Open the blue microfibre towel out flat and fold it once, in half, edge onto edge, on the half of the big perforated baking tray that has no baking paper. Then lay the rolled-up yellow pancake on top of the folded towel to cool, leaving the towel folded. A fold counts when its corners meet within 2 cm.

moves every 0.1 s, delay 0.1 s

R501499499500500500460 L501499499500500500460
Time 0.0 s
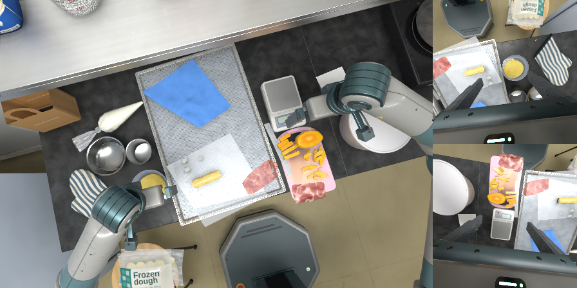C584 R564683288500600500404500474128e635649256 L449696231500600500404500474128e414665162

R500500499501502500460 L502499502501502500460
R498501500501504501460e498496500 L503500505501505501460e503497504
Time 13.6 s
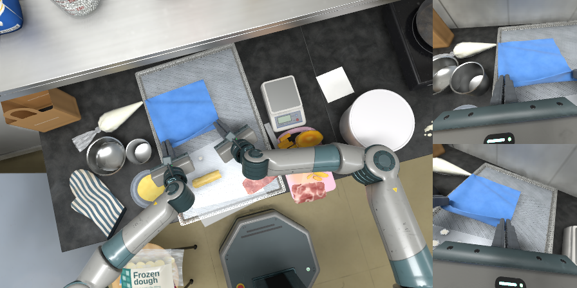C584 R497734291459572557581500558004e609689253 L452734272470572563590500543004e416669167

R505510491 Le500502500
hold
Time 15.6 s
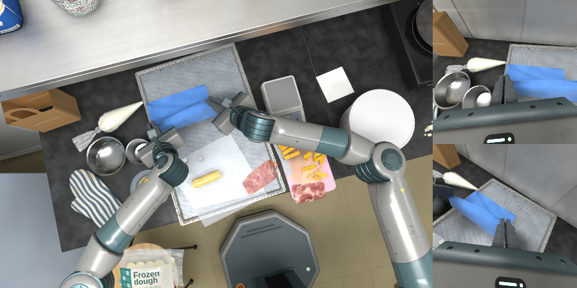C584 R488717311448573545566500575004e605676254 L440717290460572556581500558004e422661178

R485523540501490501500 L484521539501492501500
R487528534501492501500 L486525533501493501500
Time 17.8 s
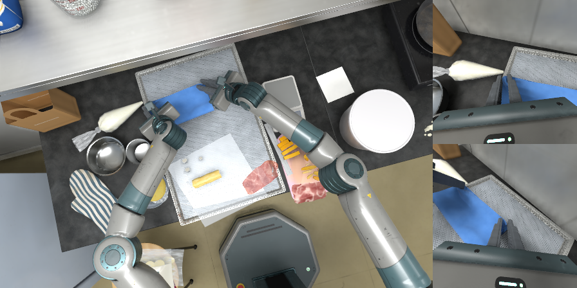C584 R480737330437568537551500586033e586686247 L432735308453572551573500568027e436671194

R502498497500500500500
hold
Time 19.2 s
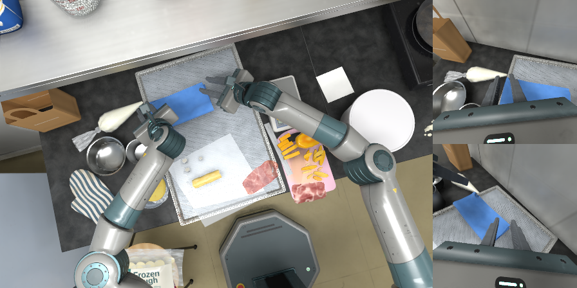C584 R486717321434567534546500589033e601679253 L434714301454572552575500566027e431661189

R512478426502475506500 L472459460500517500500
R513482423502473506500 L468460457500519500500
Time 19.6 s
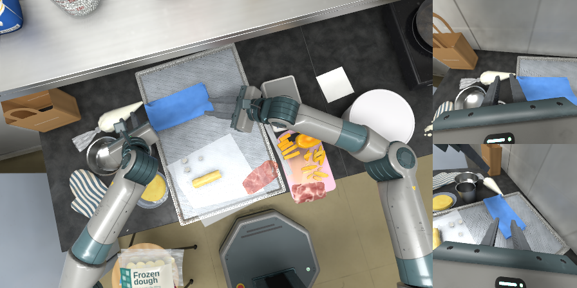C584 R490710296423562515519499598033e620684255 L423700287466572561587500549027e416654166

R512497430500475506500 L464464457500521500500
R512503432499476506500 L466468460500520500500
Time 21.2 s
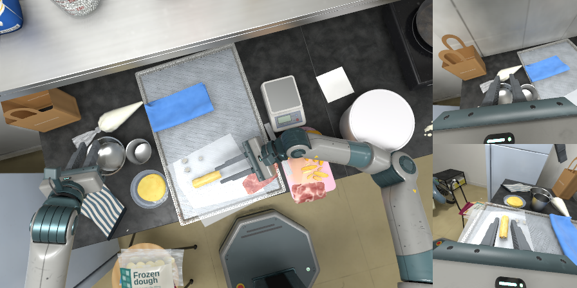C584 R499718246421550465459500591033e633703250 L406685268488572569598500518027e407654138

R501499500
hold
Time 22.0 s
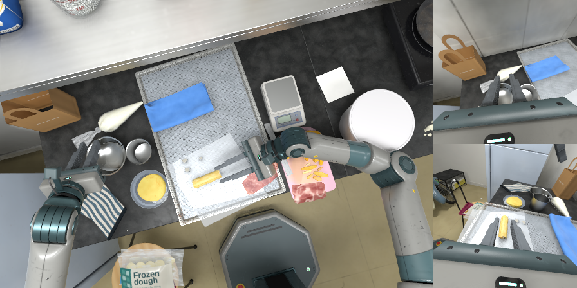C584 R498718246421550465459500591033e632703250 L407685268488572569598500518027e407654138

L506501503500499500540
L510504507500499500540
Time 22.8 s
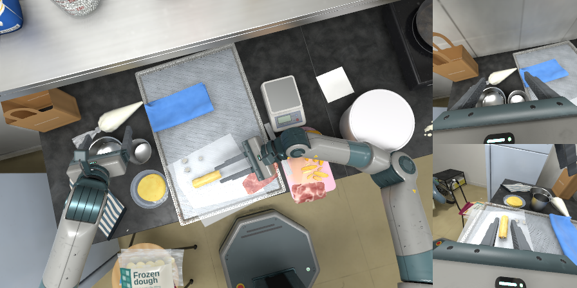C584 R498718246421550465459500591033e633703250 L418693278484572567597500523110e409653148

L556534545500494500500
L557537547500493501500
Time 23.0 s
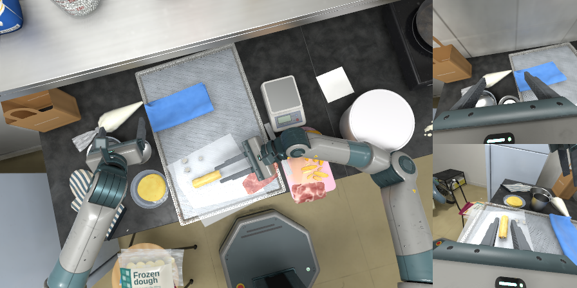C584 R498718246421550465459500591033e632703250 L429699287482572567596500527110e414655162

L558538548501493501500
L557539548501493501500
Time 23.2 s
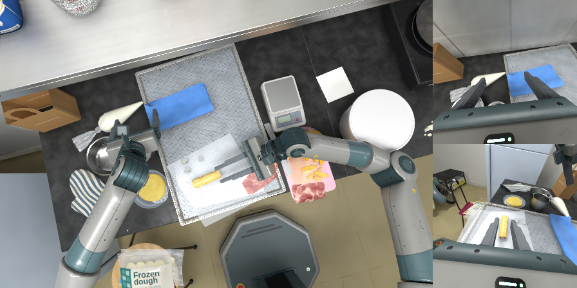C584 R498718246421550465459500591033e632703250 L437706295479572566595500531110e419657172

L554539545501494500500
L551539542501494500500e545519556
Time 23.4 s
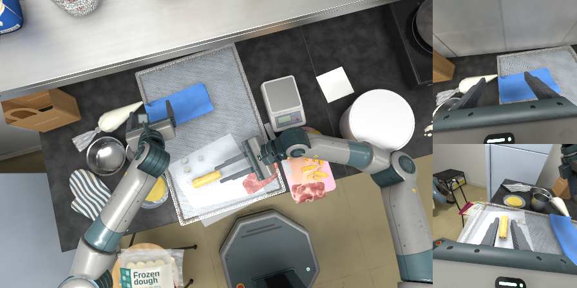C584 R498718246421550465459500591033e632703250 L446712303476572565594500534110e425660182

L545537538501495500500
L538535534501496500500
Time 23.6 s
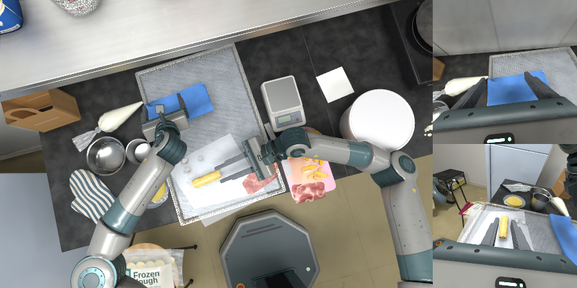C584 R498718246421550465459500591033e632703250 L453719310474572564593500537110e432662191

L528532527500497500500
L519529521
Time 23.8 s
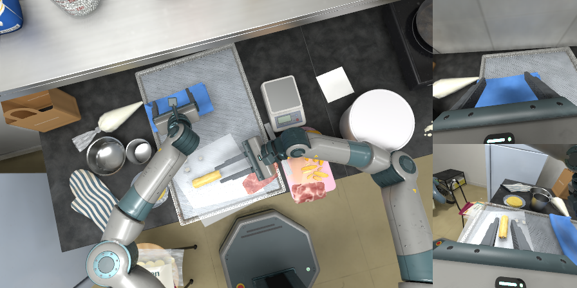C584 R498718246421550465459500591033e632702250 L457723314473572564592500539110e435664194

L511527515
L504525510501499501500
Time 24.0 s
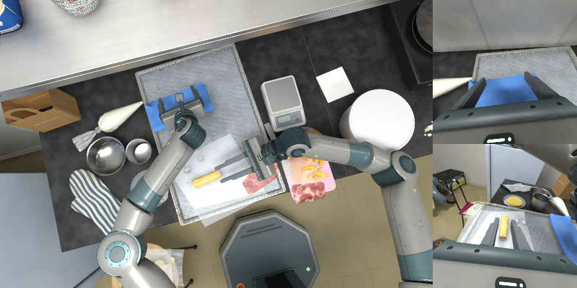C584 R498718246421550465459500591033e633703250 L460728318473572563592500540110e440667198

L500524507
L499522505
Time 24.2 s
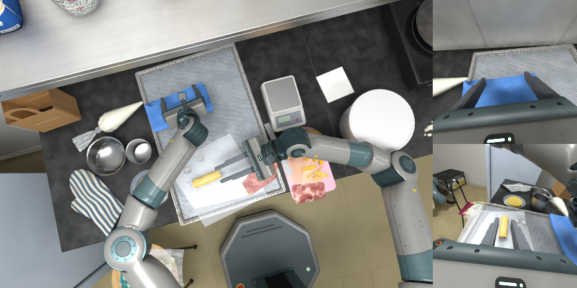C584 R498718246421550465459500591033e633702250 L461732319472572563592500540110e442669200

L499519503
L499514502
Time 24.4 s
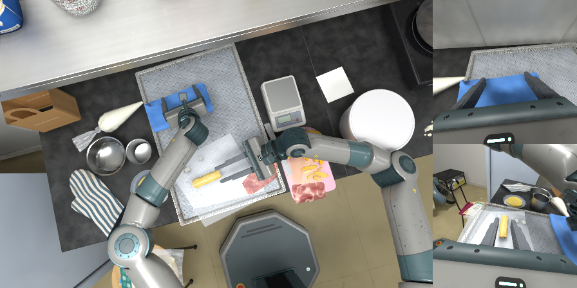C584 R498718246421550465459500591033e633702250 L460737321472572563592500540110e444673201

R501499499 L500508501
L501504501
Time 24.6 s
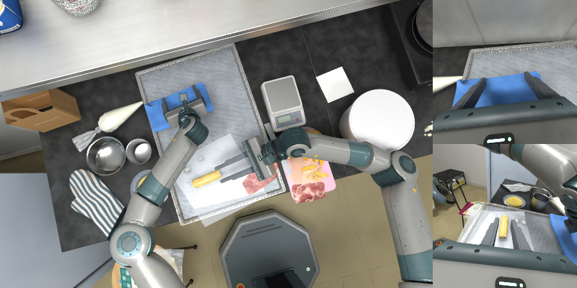C584 R498718246421550465459500591033e633702250 L460738321472572564592500540110e444674202

L504501501
L506501501
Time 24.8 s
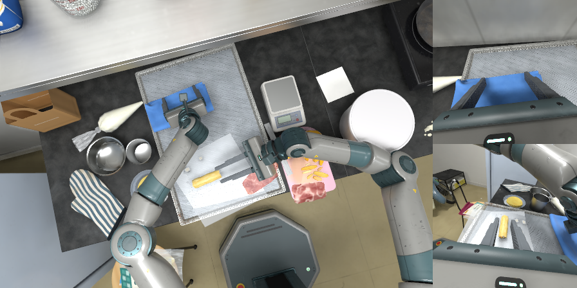C584 R498718246421550465459500591033e633702250 L460739321472572564592500540110e444674202

L508501502
L510501503
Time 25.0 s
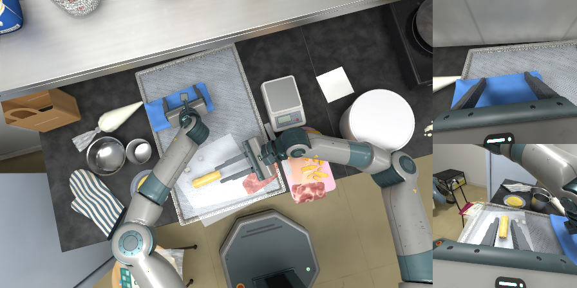C584 R498718246421550465459500591033e633703250 L461739322472572564591500540110e445674202

L510500502
L509500502
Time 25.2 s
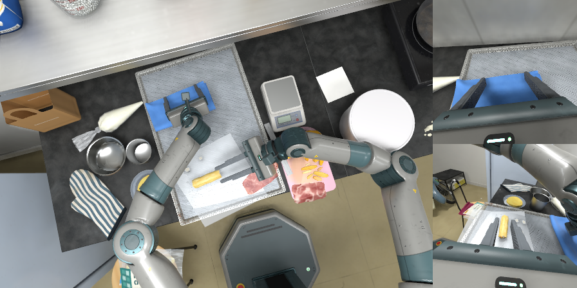C584 R498718246421550465459500591033e633703250 L462739322472572564591500540110e446674203

hold
hold
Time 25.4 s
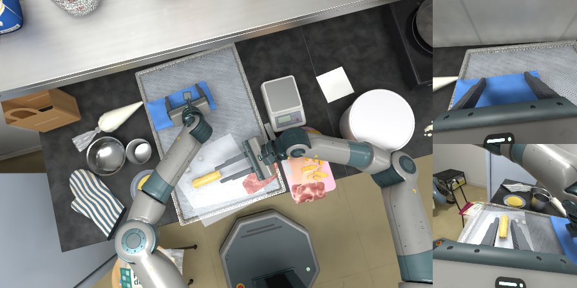C584 R498718246421550465459500591033e633703250 L463739323471572564591500541110e447674203

hold
hold
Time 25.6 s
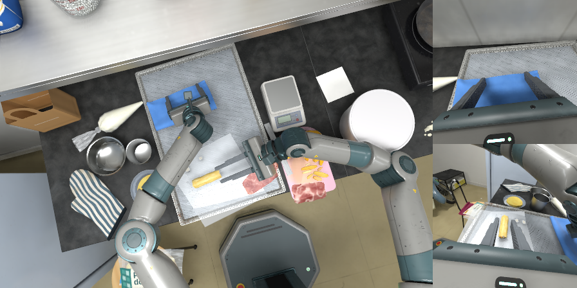C584 R498718246421550465459500591033e633703250 L463739323471572564591500541110e447674204

R497501498500500500527 L502495499
R494504497 L503490499
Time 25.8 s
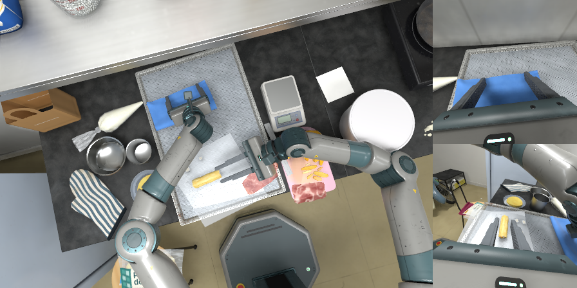C584 R498718246421550465459500591036e633703250 L463739323471572564591500541110e447674204

R488509495 L502481499
R483513493 L500474498
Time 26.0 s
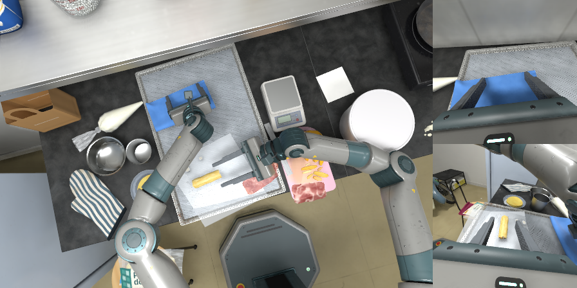C584 R497719246421550465459500591060e632703250 L464737323472572564592500540110e447674204

R479517491 L495468494500501499500
R478519491 L488465487
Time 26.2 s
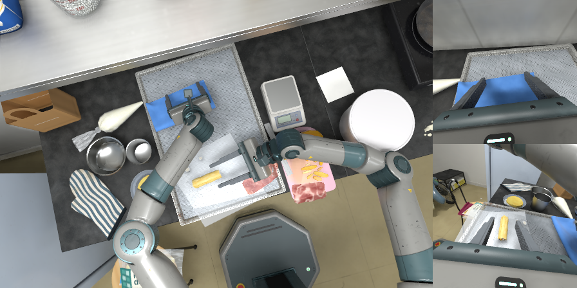C584 R494721245421550465459500591060e630704250 L464733323472572564592500540110e447672204

R480520492 L475461477500503500500e471477478
R484519493 L464457467500504500500
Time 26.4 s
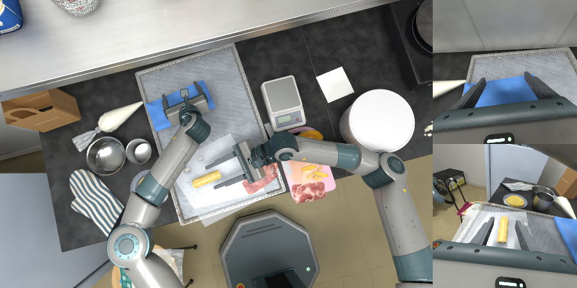C584 R491724243421550464459500591060e627705249 L462728321473572564592500540110e444669202

R489519494 L451452456500505500500
R493517495 L443450448500506500500
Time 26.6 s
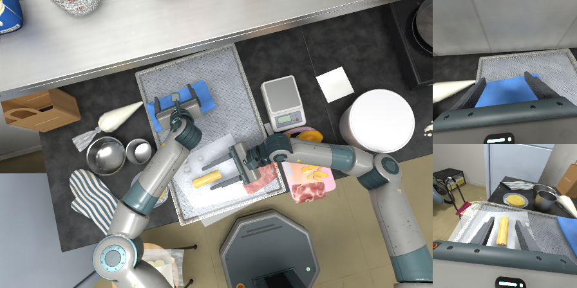C584 R488728242421550464459500591060e623708248 L454719314474572565593500537110e434663193

R495517496 L437448442500507500500
R497517498 L433449438499508500500
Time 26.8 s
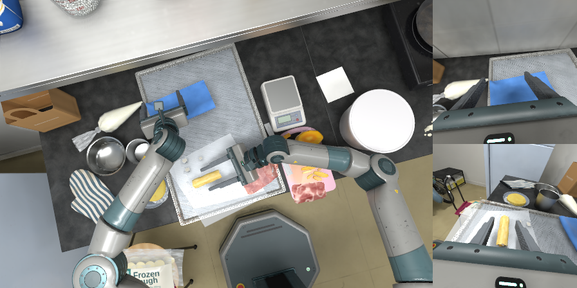C584 R487730242421550464459500591060e623709247 L446713307476571566594500534110e430661188

R498517498 L433451438499508500500
R499515499 L435453440499507500500
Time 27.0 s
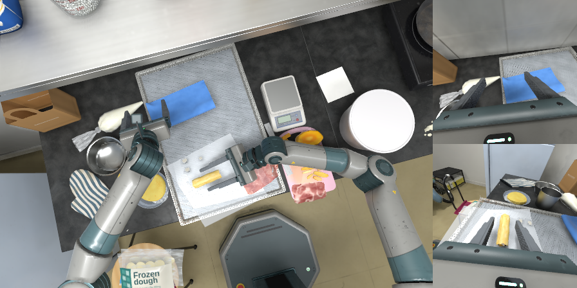C584 R486733241421550465459500591060e622711247 L436705297479572567595500530110e421658176

R499512499 L441458445500506500500e471489435
R500508499 L448464451500506500500e478490443
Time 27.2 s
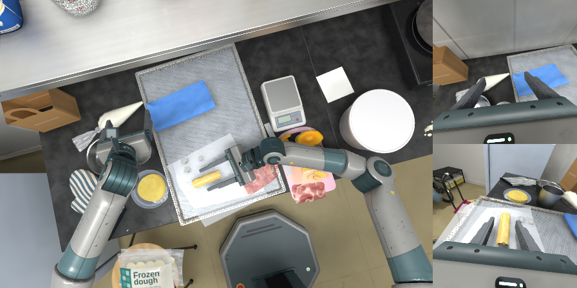C584 R486736241421550465459500591060e622713246 L423697285482572567597500526110e412655158

R501505499 L460472462e485495457
R501502499 L471480472500503500500
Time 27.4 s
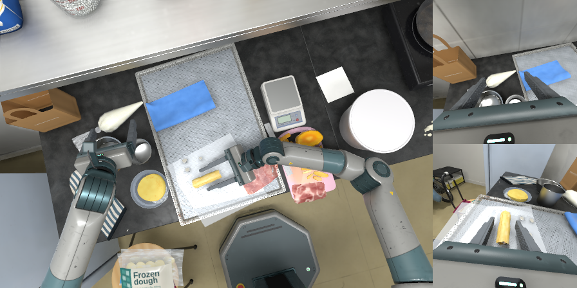C584 R486737241421550465459500591060e621713245 L415691278484571568597500523110e409653149

L484488484
L492493492
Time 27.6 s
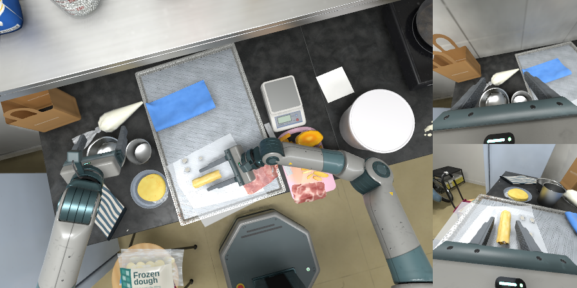C584 R486738241421550465459500591060e622714245 L412690276485571568598500522110e409653147

hold
L500498498
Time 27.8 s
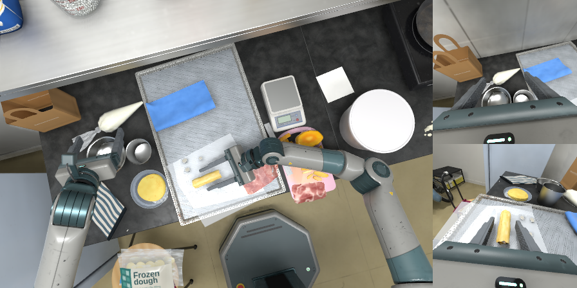C584 R486738241421550465459500591060e621714245 L411689275485572568598500521110e408653145

hold
hold
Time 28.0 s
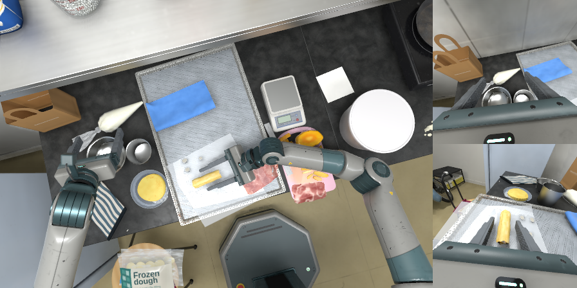C584 R485738241421550465459500591060e621714245 L411689274485572568598500522110e408653145

R501498499500500500497
hold
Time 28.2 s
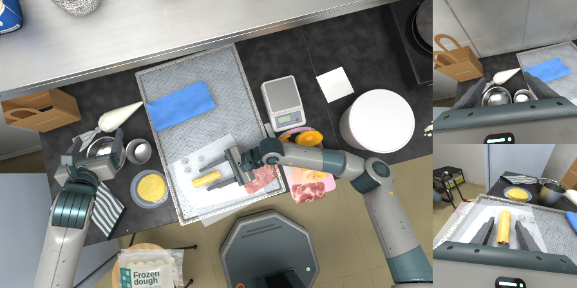C584 R485738241421550465459500591060e621714245 L411689274485572568598500522110e408653145

hold
R501499499500500500497
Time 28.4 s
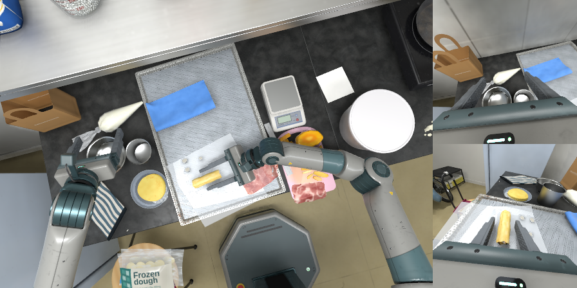C584 R485738241421550465459500591057e621713245 L411689274485572568598500522110e408653145

hold
R501499499500500500497
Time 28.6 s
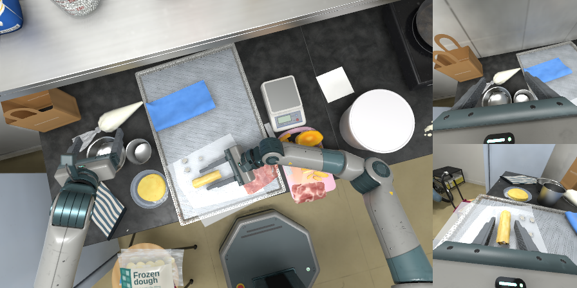C584 R485738241421550465459500591054e621713245 L411689274485572568598500522110e408653145

hold
R501499499501500500497
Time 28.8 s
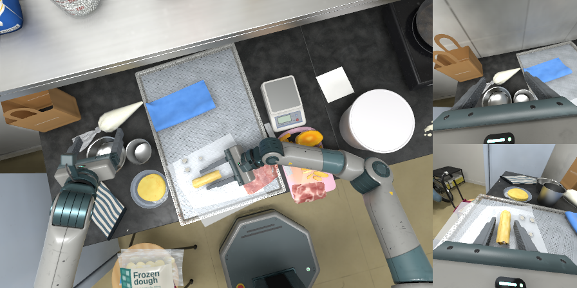C584 R485738241421550465459500591051e621713245 L411689274485572568598500522110e408653145

hold
R502499499500500500497
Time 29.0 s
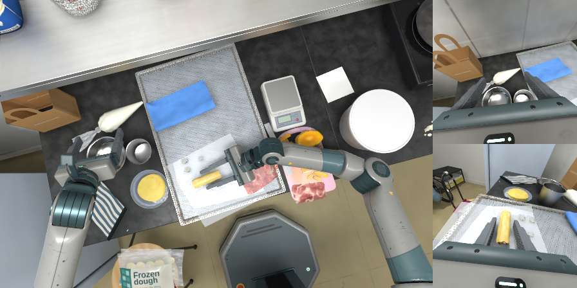C584 R485738241421550465459500591048e621713245 L411689274485572568598500522110e408653145

hold
R502499500500500500497
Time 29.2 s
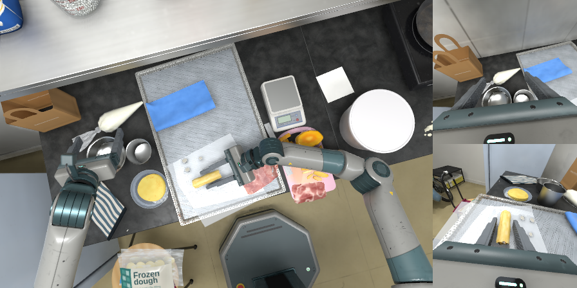C584 R485738241421550465459500591045e621713245 L411689274485572568598500522110e408653145

R501499500
R501499500500500500497
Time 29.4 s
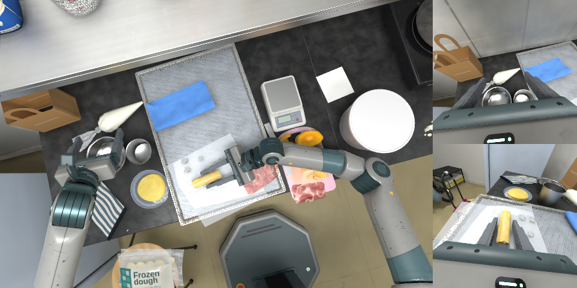C584 R486738241421550465459500591042e621713245 L411689274485572568598500522110e408653145

R501499499
R501499499500500501497
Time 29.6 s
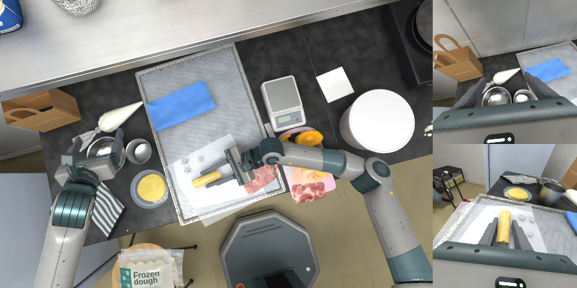C584 R486738241421550465459500591039e621713245 L411689274485572568598500522110e408653145

hold
R501499499500500500497
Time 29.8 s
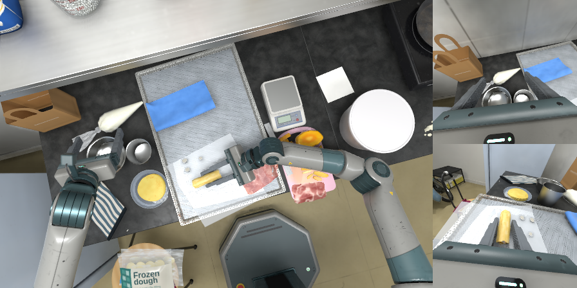C584 R486738241421550465459500591036e621714245 L411689274485572568598500522110e408653145

hold
R501498499500500500497
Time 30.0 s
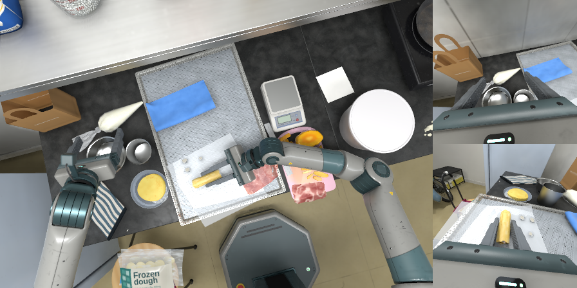C584 R486738241421550465459500591033e621714245 L411689274485572568598500522110e408653145

hold
R501499499500500500497
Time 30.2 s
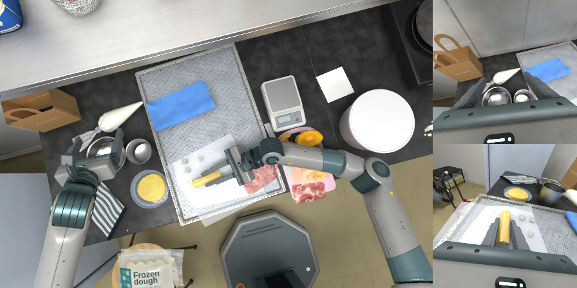C584 R485738241421550465459500591031e621713245 L411689274485572568598500522110e408653145

hold
R501499499500500500497
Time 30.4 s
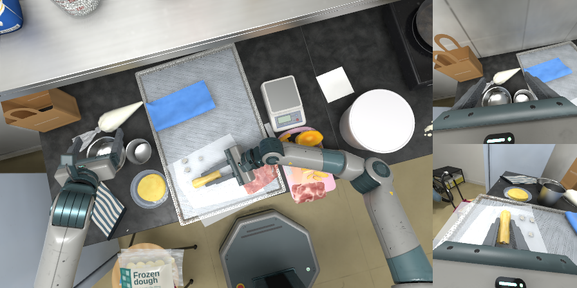C584 R486738241421550465459500591028e621713245 L411689274485572568598500522110e408653145

hold
R501499499500500500497
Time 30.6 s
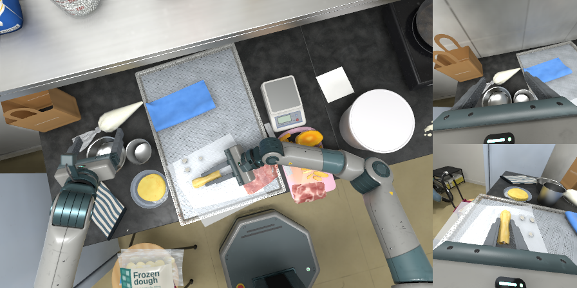C584 R485738241421550465459500591026e621713245 L411689274485572568598500522110e408653145

hold
hold
